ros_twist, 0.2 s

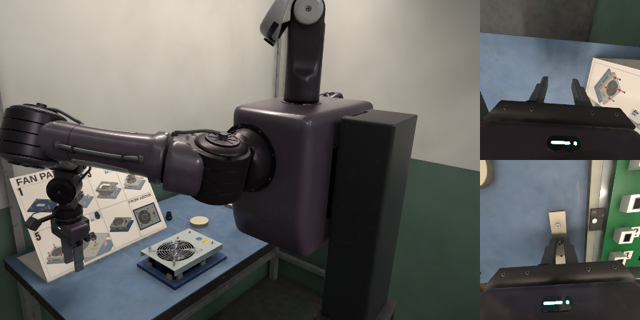R 425 -337 36, 0 0 -100, -1 -100 0, 15. L 534 268 82, 0 0 -100, 100 -1 0, 45. Base. Camera -313 646 622, 60 -75 -29, -77 -63 3

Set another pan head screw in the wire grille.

right_twist: {linear: {x: 0.000, y: 0.000, z: 0.000}, angular: {x: 0.00, y: 0.00, z: 0.00}}
right_gripper: {position: 0.000}
left_twist: {linear: {x: 0.000, y: 0.000, z: 0.000}, angular: {x: 0.00, y: 0.00, z: 0.00}}
left_gripper: {position: 0.045}
cmd_vel: {linear: {x: 0.000, y: 0.000}, angular: {z: 0.00}}
